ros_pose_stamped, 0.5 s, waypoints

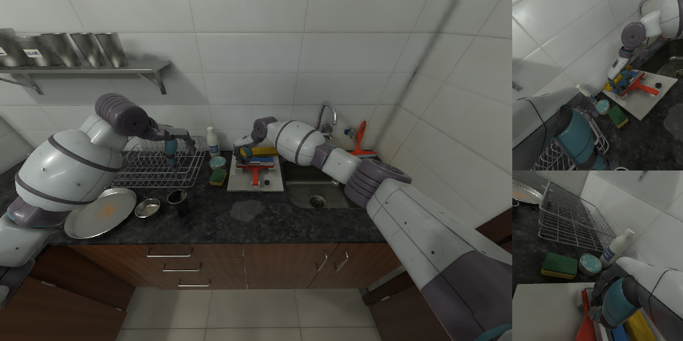R 889 62 76, 0 0 -100, 59 81 0, 17, tips 23 40 153, 33 78 154, 9 77 154. L 689 274 244, 0 0 -100, -97 26 0, 87, tips 22 -5 153, 30 -111 155, 6 -112 154. Base. Head 0 42. Camera 180 0 645, 74 0 -67, 0 -100 0
right_pose: {position: {x: 0.8894, y: 0.0619, z: 0.0756}, orientation: {x: 0.308, y: 0.951, z: -0.002, w: 0.001}}
right_gripper: {position: 0.0174}
right_thumb: {thumb_x: 0.0225, thumb_y: 0.0399, thumb_z: 0.1528}
right_index: {index_x: 0.0331, index_y: 0.0779, index_z: 0.1540}
right_middle: {middle_x: 0.0088, middle_y: 0.0775, middle_z: 0.1543}
left_pose: {position: {x: 0.6892, y: 0.2745, z: 0.2438}, orientation: {x: -0.608, y: 0.794, z: 0.000, w: 0.000}}
left_gripper: {position: 0.0868}
left_thumb: {thumb_x: 0.0215, thumb_y: -0.0046, thumb_z: 0.1534}
left_index: {index_x: 0.0296, index_y: -0.1114, index_z: 0.1549}
left_middle: {middle_x: 0.0060, middle_y: -0.1120, middle_z: 0.1544}
base: {forward: 0.0000, left: 0.0000, turn_left: 0.000}
head: {pan: -0.002, tilt: 0.735}

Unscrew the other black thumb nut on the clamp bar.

right_pose: {position: {x: 0.8895, y: 0.0628, z: 0.0761}, orientation: {x: 0.335, y: 0.942, z: -0.002, w: -0.001}}
right_gripper: {position: 0.0214}
right_thumb: {thumb_x: 0.0225, thumb_y: 0.0389, thumb_z: 0.1528}
right_index: {index_x: 0.0333, index_y: 0.0803, index_z: 0.1541}
right_middle: {middle_x: 0.0088, middle_y: 0.0799, middle_z: 0.1546}
left_pose: {position: {x: 0.6893, y: 0.2748, z: 0.2439}, orientation: {x: -0.608, y: 0.794, z: 0.000, w: 0.000}}
left_gripper: {position: 0.0870}
left_thumb: {thumb_x: 0.0222, thumb_y: -0.0037, thumb_z: 0.1534}
left_index: {index_x: 0.0295, index_y: -0.1112, index_z: 0.1549}
left_middle: {middle_x: 0.0060, middle_y: -0.1113, middle_z: 0.1544}
